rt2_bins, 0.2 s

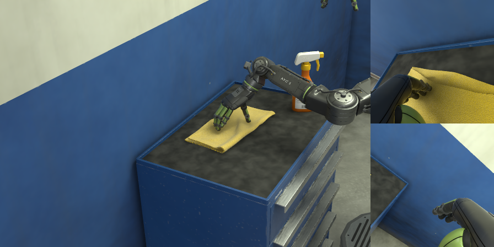R 357 59 336, 0 0 -100, 100 0 0, 96, tips 15 -12 123, 21 106 124, 4 106 125, -13 107 122, -28 104 102. L 564 506 23, 1 2 -100, -68 -74 -2, 96, tips 15 12 123, 21 -105 124, 4 -105 126, -13 -107 122, -27 -101 104. Camera -159 1861 867, 49 -72 -48, -84 -54 -6

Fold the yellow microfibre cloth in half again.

0 128 128 128 128 128 128 0 128 128 128 128 128 128 128 128 128 128 128 128 128 128 128 128 128 127 128 128 128 1 128 128 128 128 128 128 128 128 128 128 128 128 128 128 128
